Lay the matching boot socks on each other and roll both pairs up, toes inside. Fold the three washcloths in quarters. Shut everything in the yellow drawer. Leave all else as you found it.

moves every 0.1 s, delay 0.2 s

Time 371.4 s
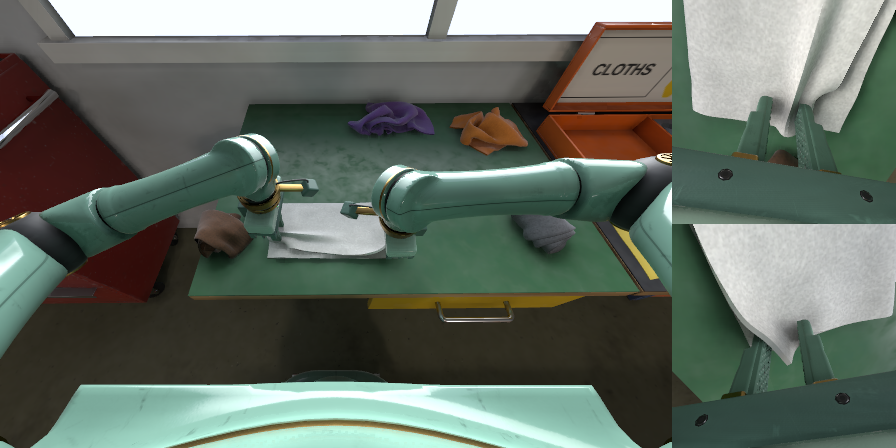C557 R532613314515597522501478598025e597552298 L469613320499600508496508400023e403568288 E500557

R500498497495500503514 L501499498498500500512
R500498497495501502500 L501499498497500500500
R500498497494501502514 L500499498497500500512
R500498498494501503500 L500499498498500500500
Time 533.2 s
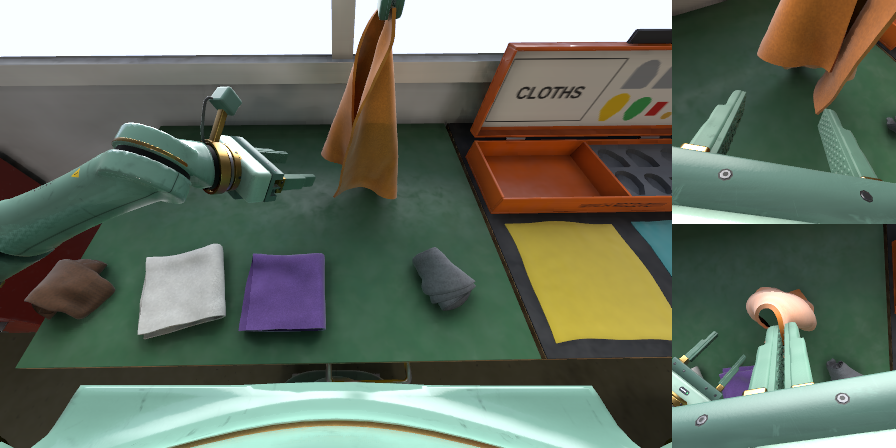C557 R516522341500593536599497510004e581490295 L484575331560557556569500427067e386563276 E500557

R500489502 L498491503
R500492501501500500500 L499493502
R500496501
hold
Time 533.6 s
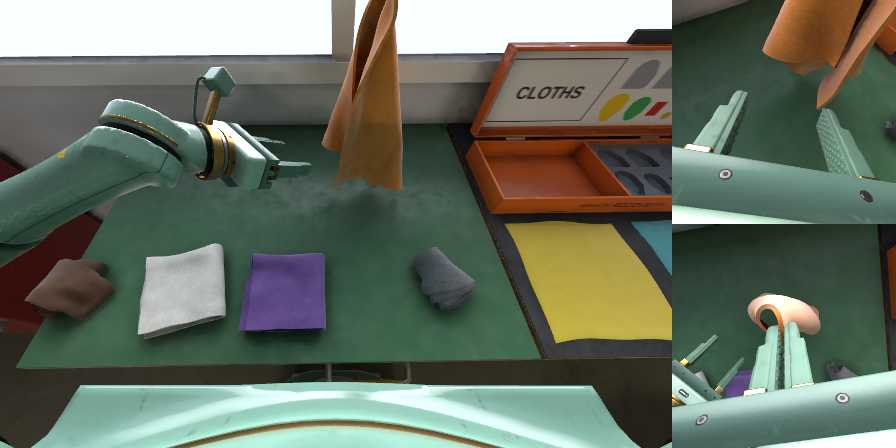C557 R516517343500592539600497509004e579488294 L483571333559558556569500427064e386560277 E500557

hold
hold
hold
hold
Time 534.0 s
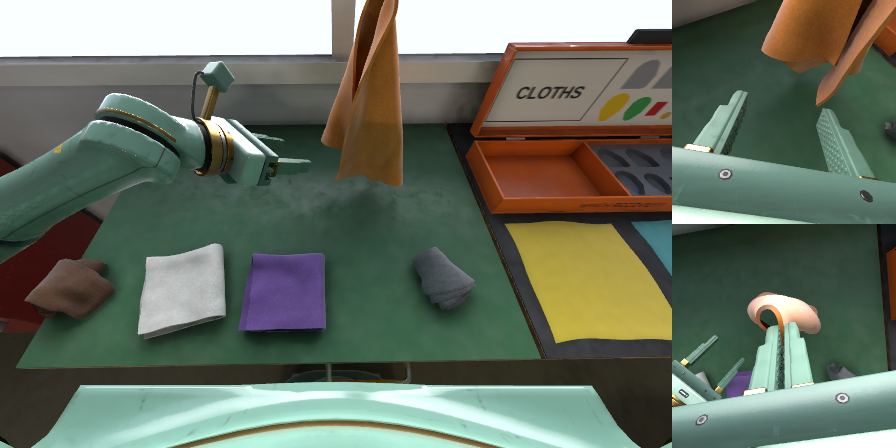C557 R516516344499592539600497509004e579488294 L483570334559558556569500427064e386560278 E500557

hold
hold
hold
hold
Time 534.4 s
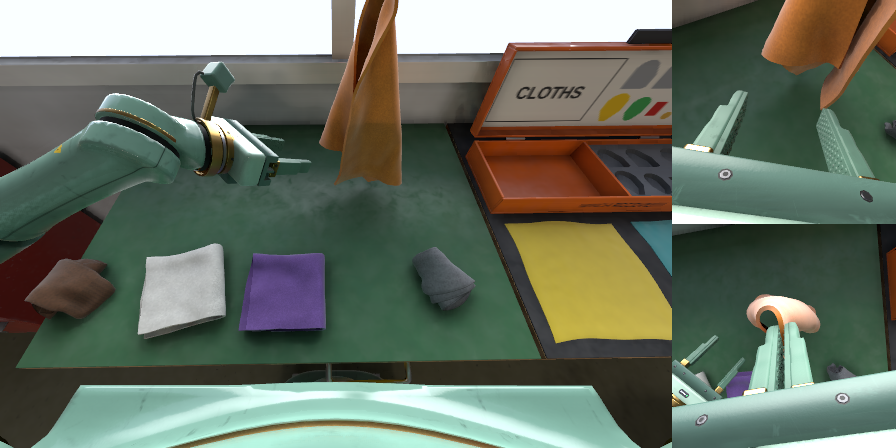C557 R516516344499592539600497509004e579488294 L483570334559558556569500427064e386560278 E500557

hold
hold
hold
hold
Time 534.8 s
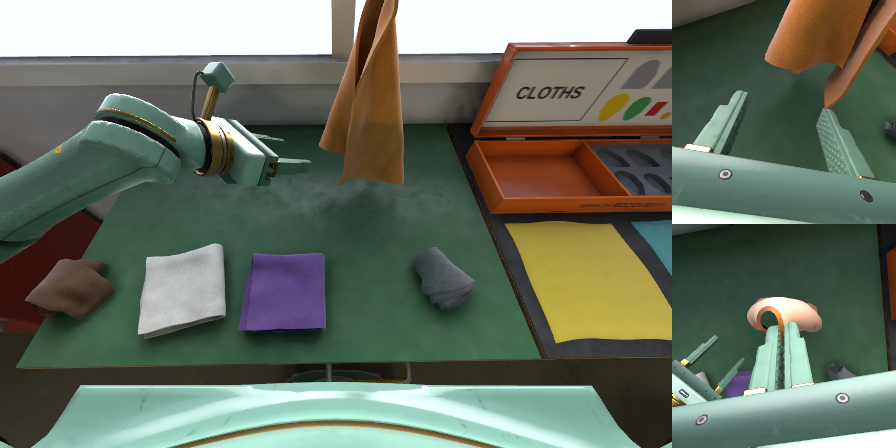C557 R516516344499592539600497509004e579488294 L483570334559558556569500427064e386560278 E500557

hold
hold
hold
hold
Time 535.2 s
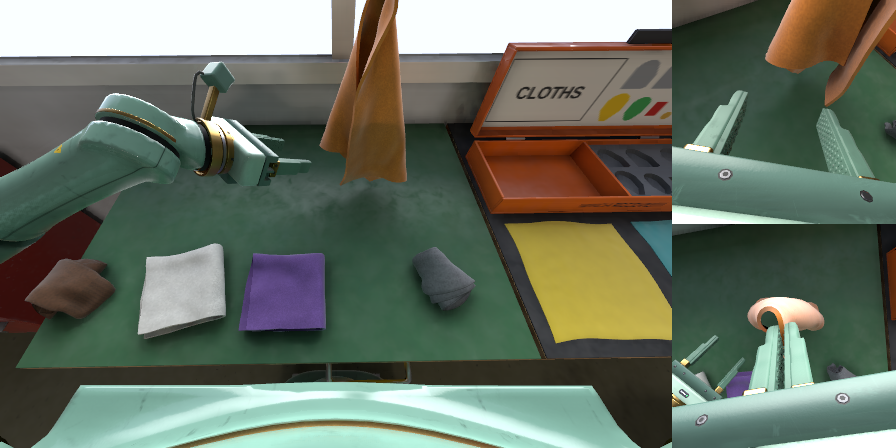C557 R516516344499592539600497509004e579488294 L483570334559558556569500427064e386560278 E500557

hold
hold
hold
hold
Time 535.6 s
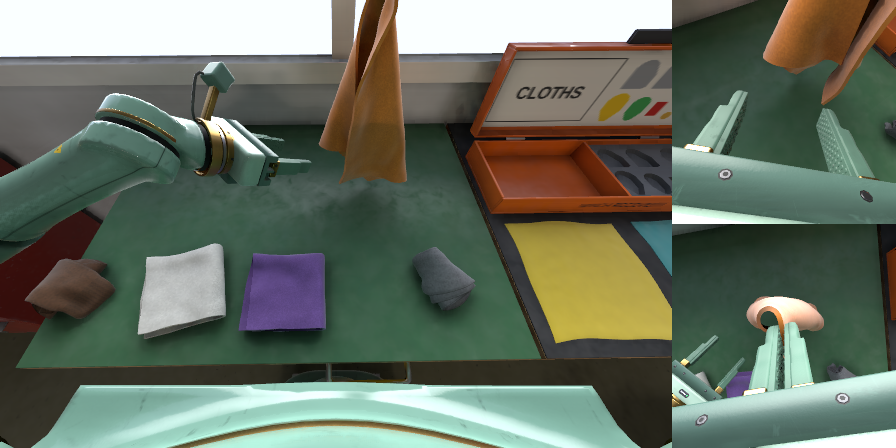C557 R516516344499592539600497509004e579488294 L483570334559558556569500427064e386560278 E500557

hold
hold
hold
hold
